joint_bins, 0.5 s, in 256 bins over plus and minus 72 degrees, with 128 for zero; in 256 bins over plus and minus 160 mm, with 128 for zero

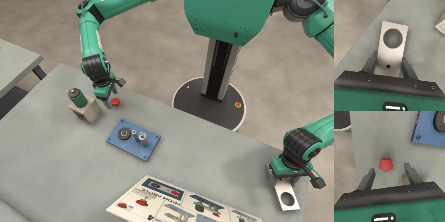R joints 55 58 -60 108 -106 94 -63, 542 -329 60, 0 2 -100, 95 30 0, 74. L joints 42 63 -52 109 -131 83 71, 576 417 21, 31 19 -93, 51 -86 0, 58. Torso joints 605. Base. Camera 867 151 776, -44 -27 -85, -45 89 -5

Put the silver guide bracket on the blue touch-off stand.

128 129 127 129 127 129 124 171 128 128 128 128 128 128 128 110 128 128 128 128
